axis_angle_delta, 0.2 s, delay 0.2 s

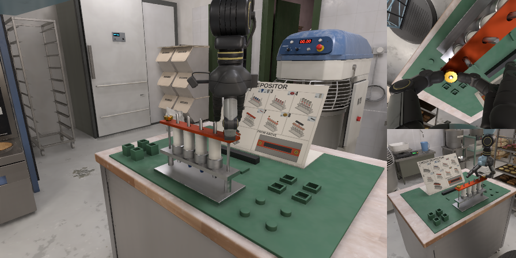R 523 14 1085, 5 2 -100, 87 50 5, 25, tips 0 -27 157, 30 120 161, 0 22 159, -30 118 163. Camera -15 -260 1277, 78 56 -28, 58 -82 -2

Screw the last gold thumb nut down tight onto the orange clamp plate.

position: 0.0 0.0 0.0; rotation: 0.00 0.00 -1.00 50.1; gripper: 0.9; thumb: 0.0 0.7 -0.2; index: 0.0 -1.3 1.0; middle: 0.0 -1.0 -0.3; ring: 0.0 -1.1 0.8
